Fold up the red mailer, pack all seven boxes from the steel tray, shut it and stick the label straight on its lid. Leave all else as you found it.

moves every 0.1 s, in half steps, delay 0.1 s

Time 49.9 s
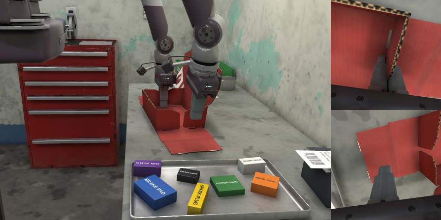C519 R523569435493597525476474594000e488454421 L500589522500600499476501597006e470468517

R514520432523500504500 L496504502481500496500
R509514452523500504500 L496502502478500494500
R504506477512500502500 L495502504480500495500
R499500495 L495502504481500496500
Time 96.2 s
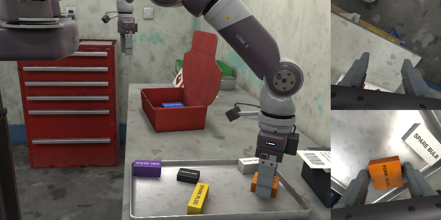C519 R556587387500600500542500591066e502488401 L460547571500600500462500592060e441425553

R498500499500500500460
R498498499500500500460
R497498501500500500460
R497496501499500497490
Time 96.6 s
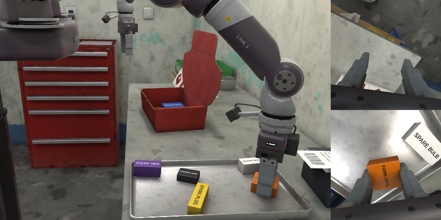C519 R556587386500600500542500591049e502488401 L460547571500600500462500592060e441425553

R497490501499500497490
R496458500500500500490
R492422503
R469408509
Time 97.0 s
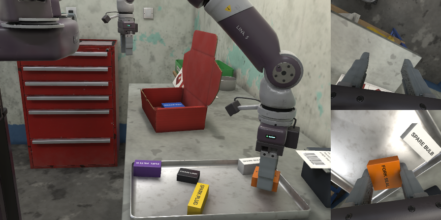C519 R556581386501600500542500591049e502483401 L460547571500600500462500592060e441425553

R448416515
R459448511
hold
R496498500
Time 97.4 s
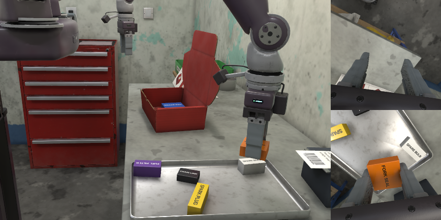C519 R548568388501600500542500591049e499463402 L459547571500600500462500592060e441425553

hold
R493496501500498500500
R469486509500492500500
R441478515500486500500
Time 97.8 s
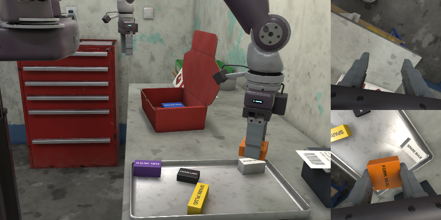C519 R547568389500600500541500591049e499462402 L460548571500600500462500592060e441425553

R418476522500482500500
R403480525502482501500
R397488527501482503500
R399494533501480503500
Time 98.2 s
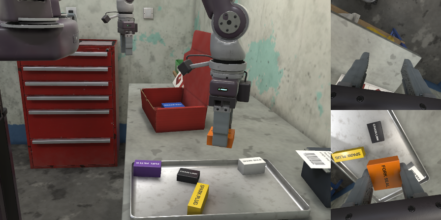C519 R529563393501600500529500596049e492449404 L460547571500600500462500592060e441425553

R409498549501480503500
R425498566501482503500
R458498584500482500500
R489498599500482500500
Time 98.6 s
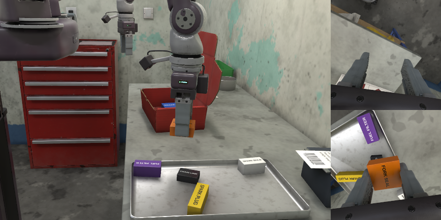C519 R512563404500600500515500599049e486441408 L460547571500600500462500592060e441425553

R507500604502480501500
R514500603502480501500
R511500604502482501500
R504500605503482499500
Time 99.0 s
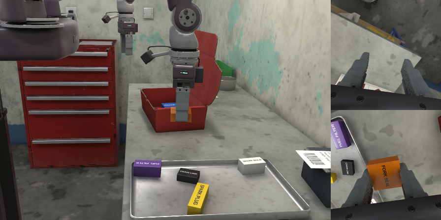C519 R513563427500600499500501600049e487440424 L460548571500600500462500592060e441425553

R495502605503480499500
R486504605502480501500
R480506604502482501500
R478506603503482499500
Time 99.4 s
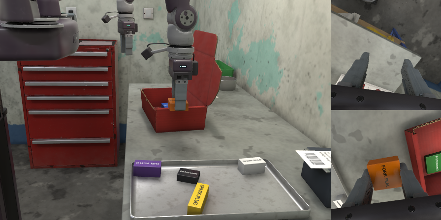C519 R511564450500600499486501599049e486442440 L460548571500600500462500592060e441425553

R476506602503484499500
R476506598502486501500
R479504583
R485502562
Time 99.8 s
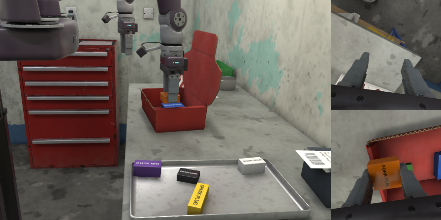C519 R505566471500600499475501597049e482444455 L460548571500600500462500592060e441425553

R493500532
R497500510
hold
hold
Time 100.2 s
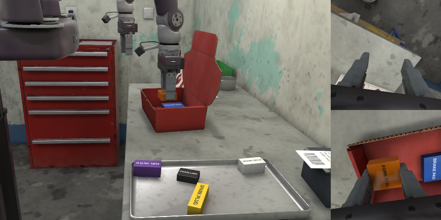C519 R504566478500600499475501597049e480445460 L460548571500600500462500592060e441425553

R498544499
R498588499
R501590498e535576520 Le500500500
R501570498
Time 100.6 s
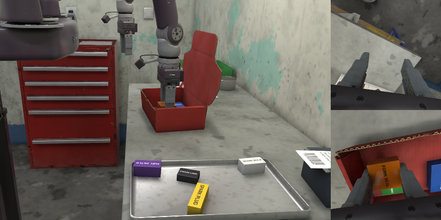C519 R504579478499600499475501597049e483454463 L460548571500600500462500592060e441425553

R499544497
R496522498
R496508498503500499500
R499500497503500499514
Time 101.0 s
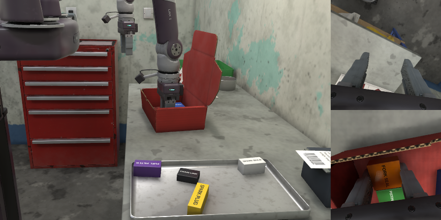C519 R504587478500600500475500597049e487463465 L460548571500600500462500592060e441425553

R499498497500500500510
hold
hold
R499494497
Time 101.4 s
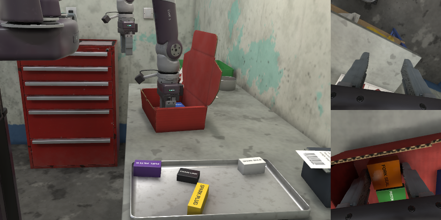C519 R504587477500600500475500597059e487463465 L460548571500600500462500592060e441425553

R499466497
R499434497
R498410495
R499400488
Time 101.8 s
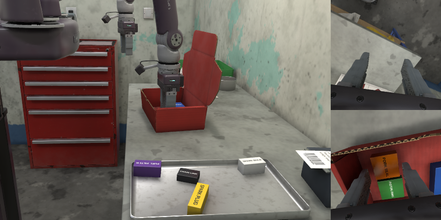C519 R504578477500600500475500597059e485456464 L460548571500600500462500592060e441425553

R506412461
R514436427499498502489
R521468403499494502500
R524492393500490500500
